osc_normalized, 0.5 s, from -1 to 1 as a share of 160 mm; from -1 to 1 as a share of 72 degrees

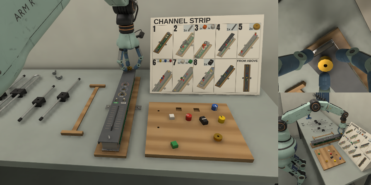R 637 101 61, 0 0 -100, -74 -67 0, 37, tips 0 -26 146, 23 13 147, -23 13 146. Base. Camera -8 -226 404, 76 34 -56, 38 -92 -5

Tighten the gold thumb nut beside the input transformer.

[-0.019, 0.006, -0.013, 0.000, 0.000, 0.414, 0.48, 0.000, 0.000, 0.000, 0.000, 0.000, 0.000, 0.000, 0.000, 0.000, 0.000, 0.000, 0.000]
